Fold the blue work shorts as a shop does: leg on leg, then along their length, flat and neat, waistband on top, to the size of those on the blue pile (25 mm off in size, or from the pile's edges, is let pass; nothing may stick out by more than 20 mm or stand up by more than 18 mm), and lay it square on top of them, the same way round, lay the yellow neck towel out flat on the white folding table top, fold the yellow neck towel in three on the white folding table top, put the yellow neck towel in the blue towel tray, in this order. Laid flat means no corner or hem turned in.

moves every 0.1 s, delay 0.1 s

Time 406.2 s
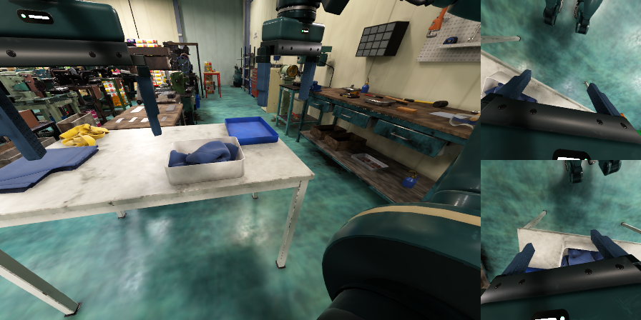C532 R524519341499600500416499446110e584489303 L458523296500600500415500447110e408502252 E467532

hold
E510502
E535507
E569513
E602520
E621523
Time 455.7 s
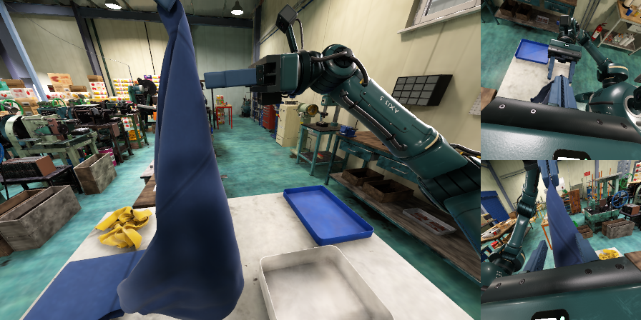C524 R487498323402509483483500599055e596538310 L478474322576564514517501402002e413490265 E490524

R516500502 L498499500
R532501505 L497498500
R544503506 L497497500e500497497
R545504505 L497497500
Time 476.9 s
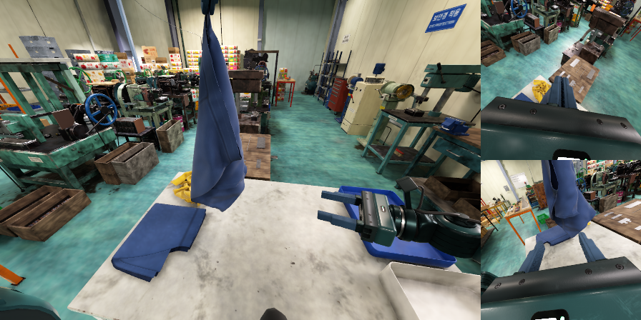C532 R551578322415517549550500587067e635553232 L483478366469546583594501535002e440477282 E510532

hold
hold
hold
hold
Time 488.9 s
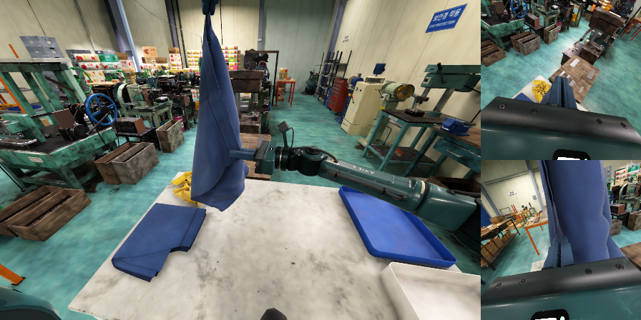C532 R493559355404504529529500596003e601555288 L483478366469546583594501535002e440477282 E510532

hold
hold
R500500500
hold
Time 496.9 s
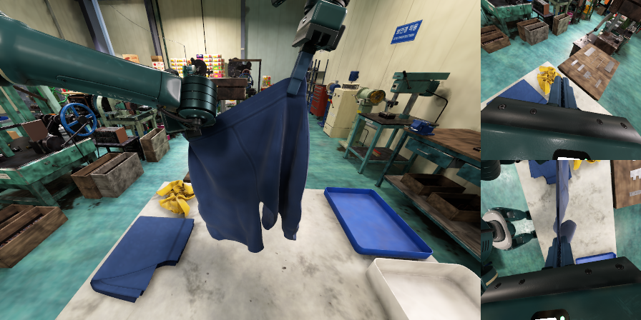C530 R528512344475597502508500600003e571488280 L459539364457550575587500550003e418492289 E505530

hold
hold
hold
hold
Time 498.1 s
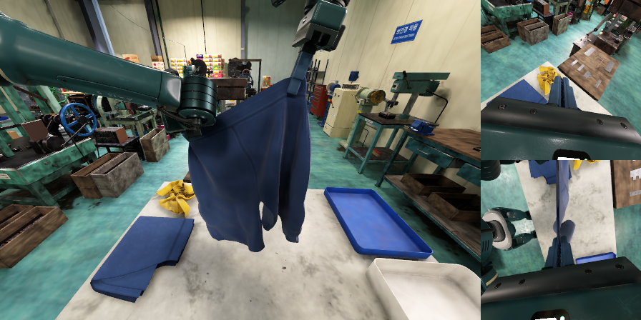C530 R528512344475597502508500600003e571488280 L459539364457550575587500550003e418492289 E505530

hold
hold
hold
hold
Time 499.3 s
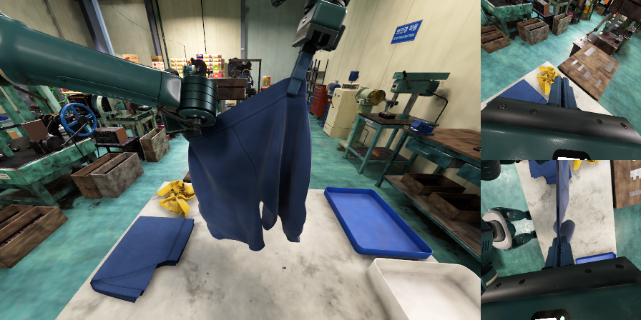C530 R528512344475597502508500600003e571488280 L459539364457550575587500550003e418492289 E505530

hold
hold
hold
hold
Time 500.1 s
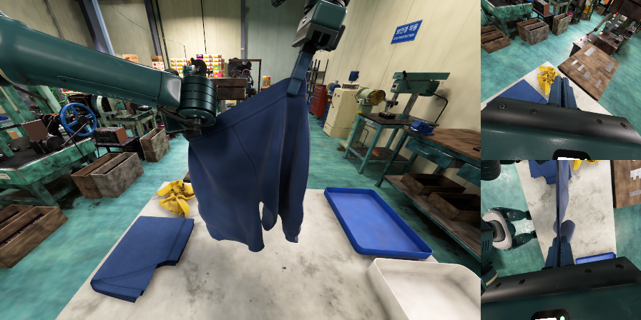C530 R528512344475597502508500600003e571488280 L459539364457550575587500550003e418492289 E505530

hold
L497501501500499501530
hold
hold
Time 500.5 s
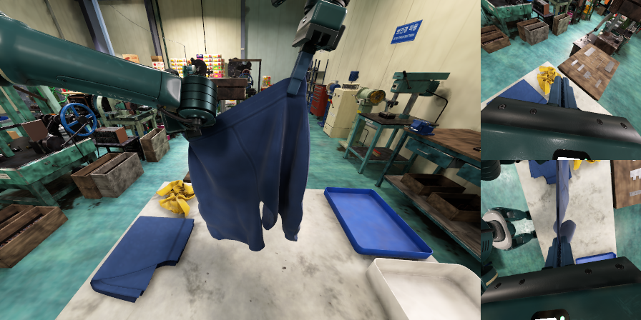C530 R528512344475597502508500600003e571488280 L459539364457549575587500550005e418492289 E505530

L499499500
hold
hold
hold
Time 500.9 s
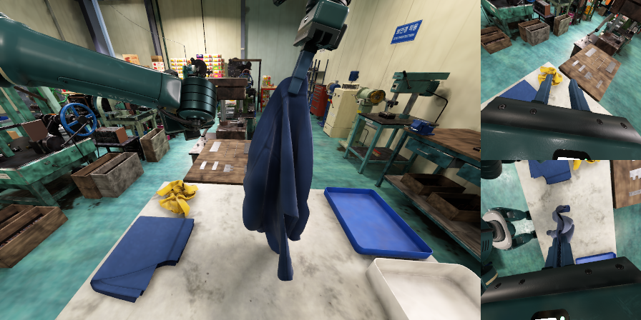C530 R528512344475597503508500600003e572488280 L458540364456549575586501550033e418492289 E505530

hold
hold
hold
L499499500
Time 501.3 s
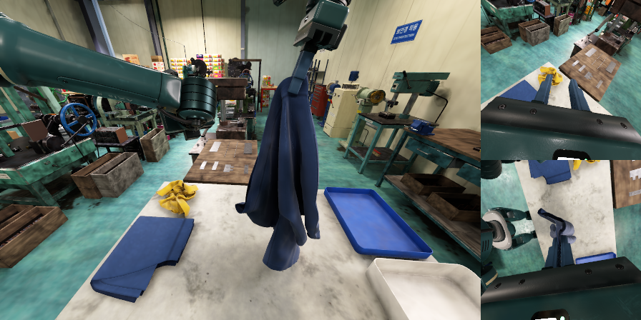C530 R528512344475597503508500600003e572488280 L458540364456549575586501551033e418492289 E505530

hold
hold
hold
hold
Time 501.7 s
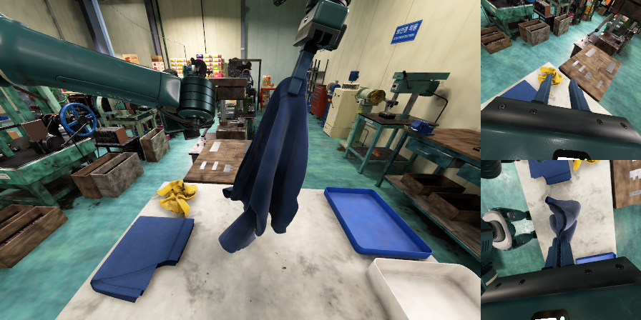C530 R528512344475597503508500600003e572488280 L458539364456549575586501551033e418492289 E505530

L499502500499507500503
L497504501499514500506
L495506500499518500500
L494506500498518500503
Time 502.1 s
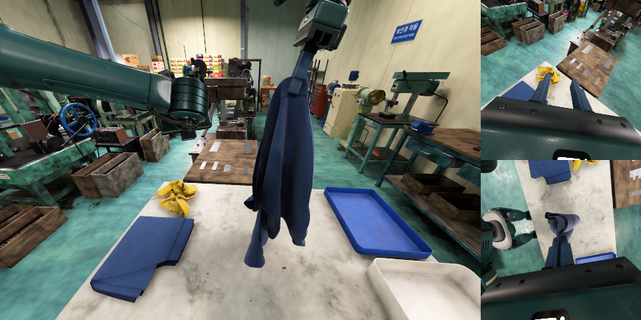C530 R528512344475597503508500600003e572488280 L458540364461550577589501545039e413493287 E505530

L494506500498518500500e464518489
L494506500499517500503e464523490
L494507499499517500500
L494506499499518500504
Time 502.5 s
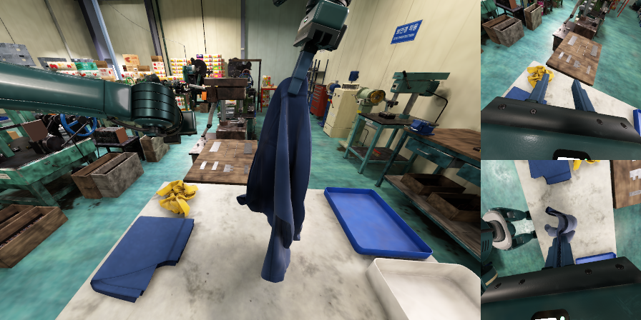C530 R528512344475597503508500600003e572488280 L455543365484552584598502518045e399500283 E505530

L494506498499518500500e469526485
L493507498498517500503e470530486
L493507498498517500500
L494507498498517500503
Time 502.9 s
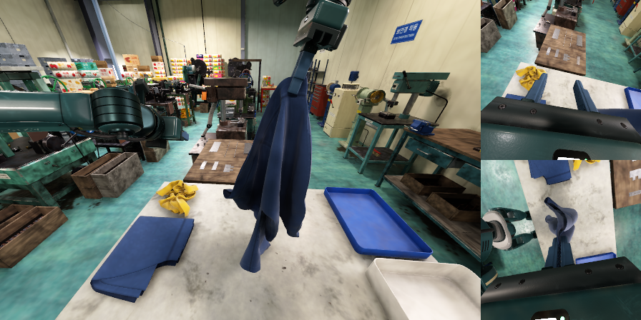C530 R528512344475597503508500600003e572488280 L453546364505553584600502493052e386511277 E505530

L495508497498517500500
L496509497499518500503
L497509497499518500500
L497509496498517500503e489520490
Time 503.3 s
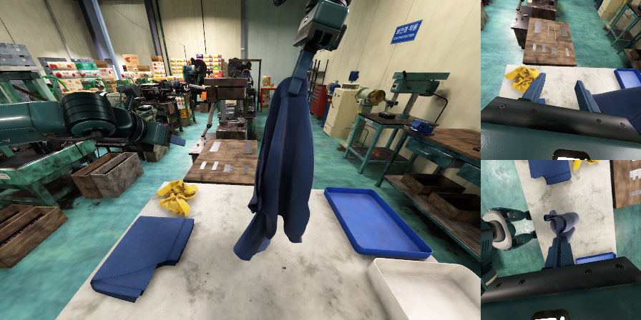C530 R528512344475597503508500600003e572488280 L451549363526555579595502468058e378520271 E505530

L499508495498517500500
L501508496499518499500
L503508496501518497500
L504510496503516495500
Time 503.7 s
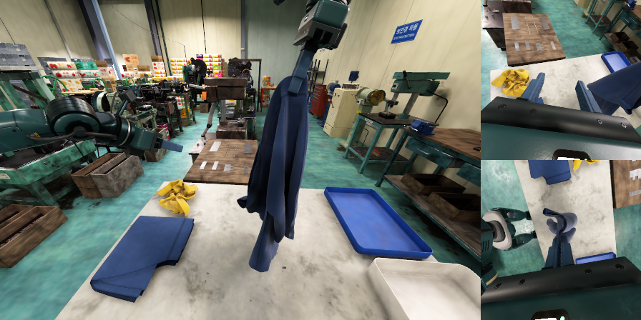C530 R528511344475597503508499600003e572488280 L451552361545557569584500445061e375527267 E505530

L506512495503516494500
L508512494503516494500
L509513494503516494500
L509514494504516494500
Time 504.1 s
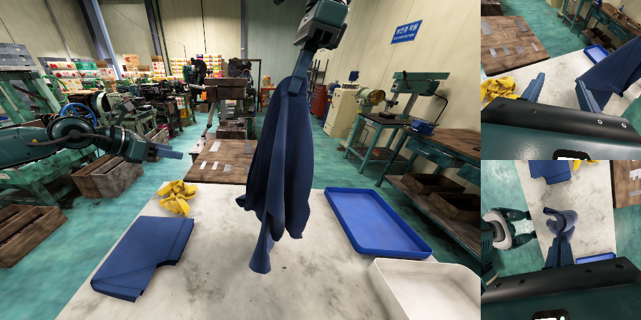C530 R528511344475597503508499600003e572488280 L453557359564550558569496428061e373533266 E505530

L509515494504516494500
L510515493503516494500
L511515492503516494500
L512515492503516493500
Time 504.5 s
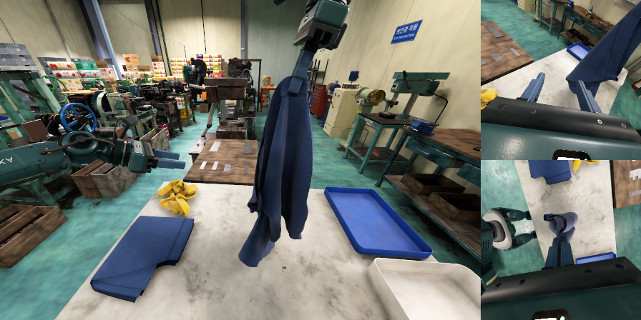C530 R528511344475597503508499600003e572488280 L456562357578542546553495415061e373538268 E505530

L511514493503516493500
L511514493503516493500
L510514494504516494500
L510514493504516494500e510508518
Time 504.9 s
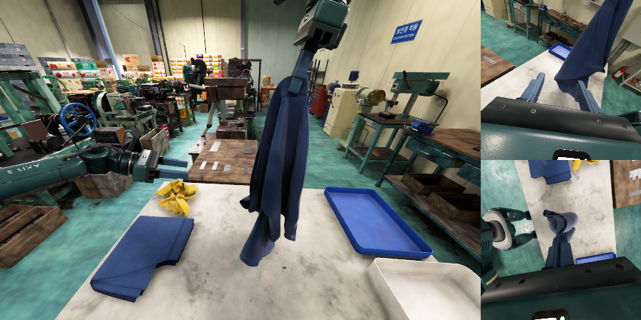C530 R528511344475597503508499600003e572488280 L461569353591532526529495404061e375543273 E505530

L508513493503516494500
L507512494503516493500
L506511494503516493500
L505509494503515494500
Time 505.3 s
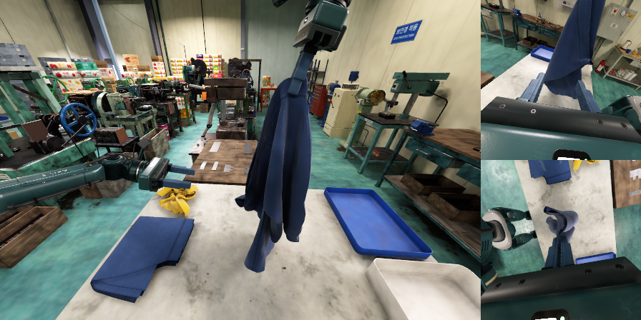C530 R528512344475597503508500600003e572488280 L464574350597524508509497400061e380548281 E505530

L503505495502509496500
hold
hold
hold
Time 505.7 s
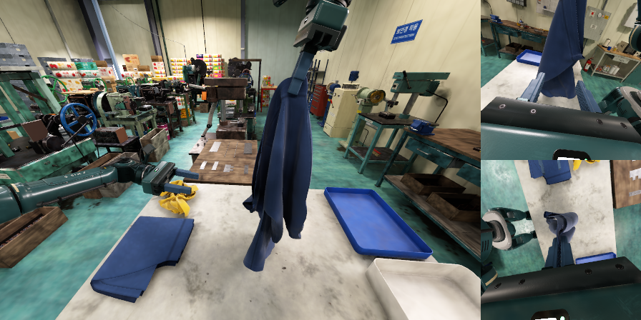C530 R528512344475597503508500600003e572488280 L466577348598516492492501400061e383551285 E505530

hold
hold
L500500500
hold
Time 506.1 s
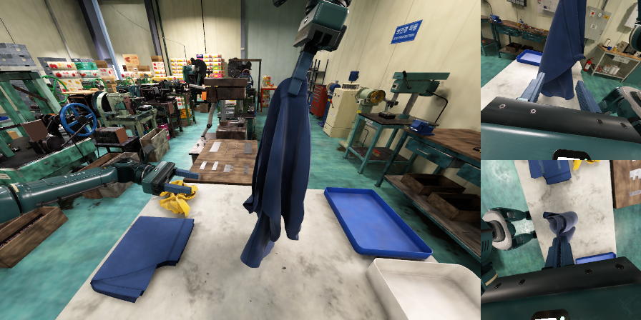C530 R528512344475597503508500600003e572488280 L466577348598516492492501400061e383551285 E505530

hold
hold
hold
hold
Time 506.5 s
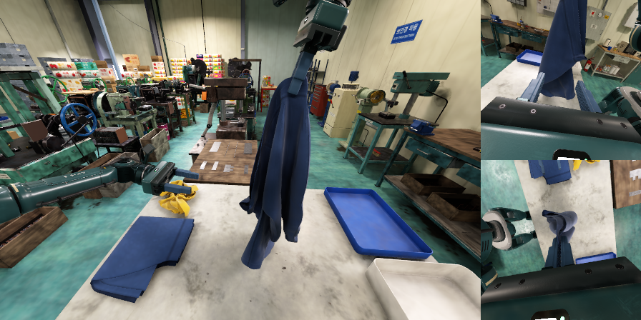C530 R528512344475597503508500600003e572488280 L466577348598516493492501400061e383551285 E505530

hold
hold
hold
hold
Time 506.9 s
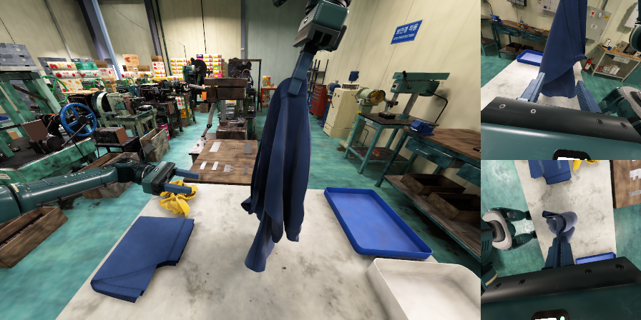C530 R528512344475597503508500600003e572488280 L466577348598516493492501400061e383551285 E505530

hold
hold
hold
hold
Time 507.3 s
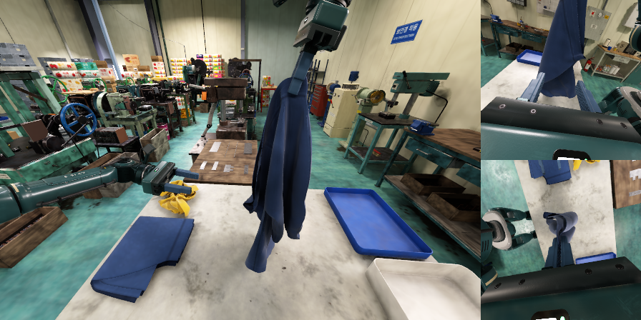C530 R528512344475597503508500600003e572488280 L466577348598516493492501400061e383551285 E505530

hold
hold
hold
hold
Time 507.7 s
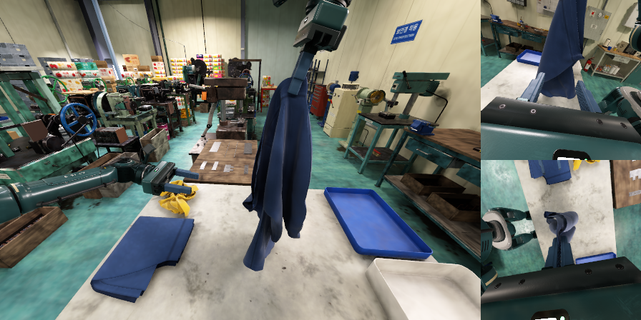C530 R528512344475597503508500600003e572488280 L466577348598516493492501400061e383551285 E505530

hold
hold
hold
hold
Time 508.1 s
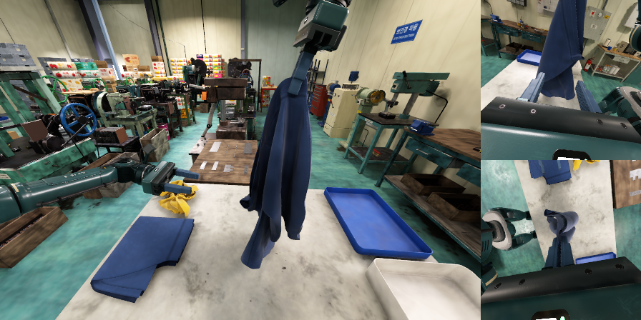C530 R528512344475597503508500600003e572488280 L466577348598516493492501400061e383551285 E505530

hold
hold
R500499500500505500500 L503501498500497500500
R500499500499511501500 L506501495500493499504
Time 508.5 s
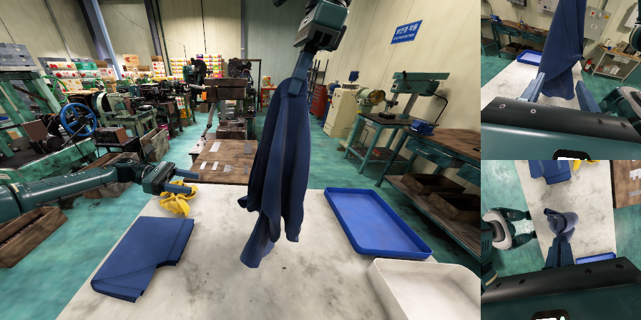C530 R528512344475597503508500600003e572488280 L466577348598516493492501400061e383551285 E505530

R500498499499513501500 L507501494501491498500
R500498499498513501500 L507501493501491498500
R500498500498513500500 L506501493500491498497
R500499501498513500500 L506501493500491498500
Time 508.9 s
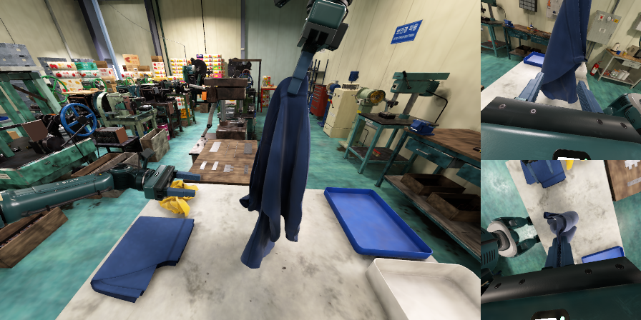C530 R528512344475597505522501598003e573487279 L469577347599514502502502400065e380551281 E505530

R500499500499513501500 L506501494501491498500
R500499500499513501500 L506500493501491498500
R501499500499513501500e498495494 L505500493501491498500
R500499501499513501500 L505500493500490498500
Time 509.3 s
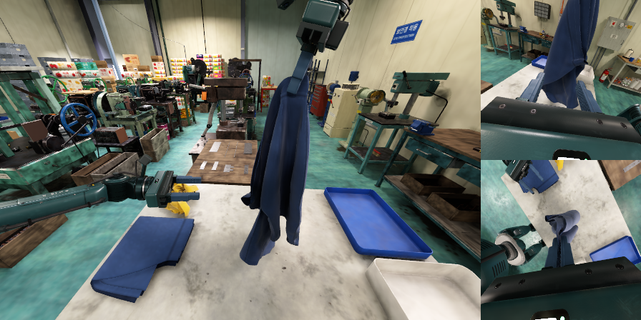C530 R528512344475597507542504591003e573486277 L472578344598511517516502401062e376552275 E505530

R499499500499513500500 L506500494500491498500
R500499500499513500500 L506500494501491498503
R500499501498513501500 L506501494501491498500
R501499501498514501500 L505501494500491498500
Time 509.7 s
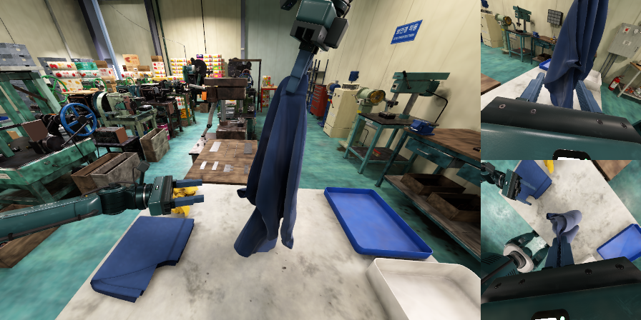C530 R528511344476597510556505582003e572484275 L474577341596509528528502404062e374553270 E505530

R500499500499513501500e504501500 L505500494500491498500
R500499500499513500500 L505500494500491498500
R501499500499513501500 L506500494501491498500
R500499500499513501500 L507501494501491498500
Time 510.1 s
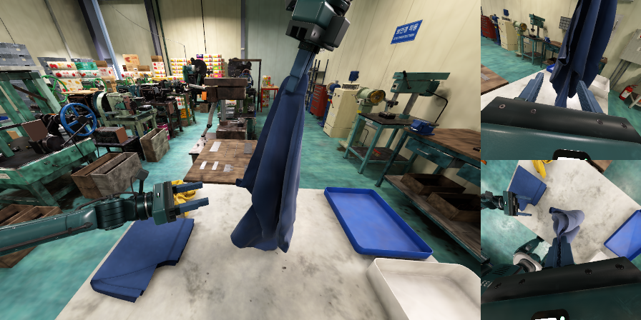C530 R528511344477597512573508568003e573484275 L476578339591506542542501409065e373556266 E505530

R500499500499512500500 L507501494501492498504
R500499500498511500500e501500501 L506501494500492498500e503526488
R500499500499508500500 L502501495500494499497
hold
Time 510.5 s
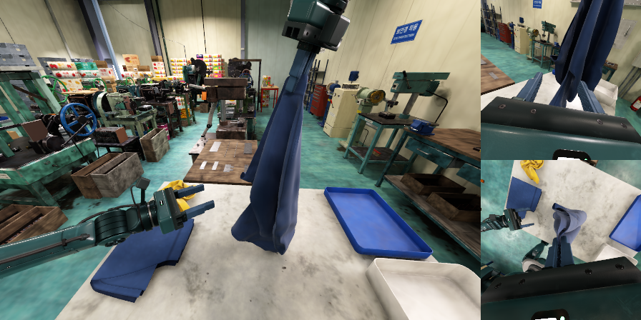C530 R528511344479597514582509556003e573483274 L479578337586503552552501414069e373565262 E505530

R500499500500501500500
hold
R500500500
hold
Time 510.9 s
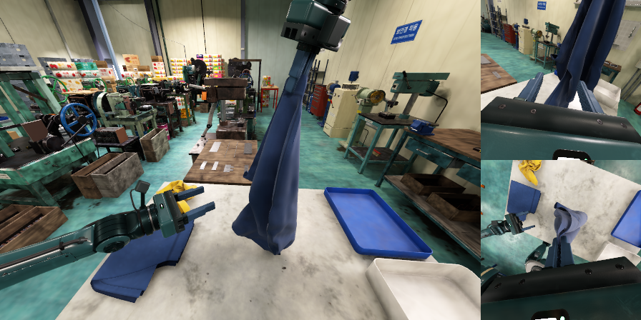C530 R528511344480597514585510551003e573483274 L479578336584503555555501416066e374568260 E505530

L500500500
hold
hold
hold
